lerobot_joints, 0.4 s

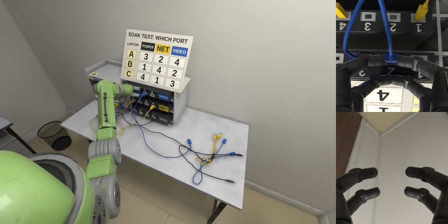R joints 26 -16 80 81 45 -136 -34, 502 -429 1101, 50 -35 -79, 57 82 0, 40, tips 18 -28 131, 18 28 130, -18 28 131, -18 -28 131. L joints 39 33 31 49 60 -78 -108, 726 540 1044, 86 -3 -52, 3 100 -1, 14, tips 18 13 130, 18 -17 130, -18 -5 132, -18 5 132. Torso joints 690. Base. Head 25 41. Camera 109 37 1544, 68 32 -66, 42 -91 0
{"right_j1.pos": 26.1, "right_j2.pos": -16.0, "right_j3.pos": 79.9, "right_j4.pos": 80.6, "right_j5.pos": 45.4, "right_j6.pos": -136.0, "right_j7.pos": -33.5, "right_grip.pos": 32, "right_thumb_x.pos": 18.4, "right_thumb_y.pos": -28.1, "right_thumb_z.pos": 130.6, "right_index_x.pos": 18.4, "right_index_y.pos": 27.8, "right_index_z.pos": 130.5, "right_middle_x.pos": -18.4, "right_middle_y.pos": 27.7, "right_middle_z.pos": 130.8, "right_ring_x.pos": -18.4, "right_ring_y.pos": -28.0, "right_ring_z.pos": 130.5, "left_j1.pos": 39.0, "left_j2.pos": 32.7, "left_j3.pos": 30.8, "left_j4.pos": 49.0, "left_j5.pos": 59.8, "left_j6.pos": -78.4, "left_j7.pos": -108.5, "left_grip.pos": 11, "left_thumb_x.pos": 18.0, "left_thumb_y.pos": 12.9, "left_thumb_z.pos": 130.1, "left_index_x.pos": 18.4, "left_index_y.pos": -17.3, "left_index_z.pos": 130.5, "left_middle_x.pos": -18.4, "left_middle_y.pos": -4.9, "left_middle_z.pos": 131.9, "left_ring_x.pos": -18.4, "left_ring_y.pos": 4.8, "left_ring_z.pos": 131.5, "t1.pos": 689.8, "forward.pos": 0.0, "left.pos": 0.0, "turn_left.pos": 0.0, "pan.pos": 24.9, "tilt.pos": 41.3}

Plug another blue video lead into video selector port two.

{"right_j1.pos": 26.1, "right_j2.pos": -15.9, "right_j3.pos": 79.9, "right_j4.pos": 80.5, "right_j5.pos": 45.4, "right_j6.pos": -136.0, "right_j7.pos": -33.5, "right_grip.pos": 32, "right_thumb_x.pos": 18.4, "right_thumb_y.pos": -28.1, "right_thumb_z.pos": 130.6, "right_index_x.pos": 18.4, "right_index_y.pos": 27.9, "right_index_z.pos": 130.4, "right_middle_x.pos": -18.4, "right_middle_y.pos": 27.8, "right_middle_z.pos": 130.7, "right_ring_x.pos": -18.4, "right_ring_y.pos": -28.0, "right_ring_z.pos": 130.4, "left_j1.pos": 39.8, "left_j2.pos": 29.8, "left_j3.pos": 29.4, "left_j4.pos": 52.2, "left_j5.pos": 63.5, "left_j6.pos": -71.9, "left_j7.pos": -114.4, "left_grip.pos": 0, "left_thumb_x.pos": 19.0, "left_thumb_y.pos": -5.2, "left_thumb_z.pos": 117.2, "left_index_x.pos": 18.4, "left_index_y.pos": 10.6, "left_index_z.pos": 110.5, "left_middle_x.pos": -18.4, "left_middle_y.pos": 24.2, "left_middle_z.pos": 105.9, "left_ring_x.pos": -18.4, "left_ring_y.pos": -23.2, "left_ring_z.pos": 106.5, "t1.pos": 689.8, "forward.pos": 0.1, "left.pos": 0.1, "turn_left.pos": 0.0, "pan.pos": 24.8, "tilt.pos": 41.3}
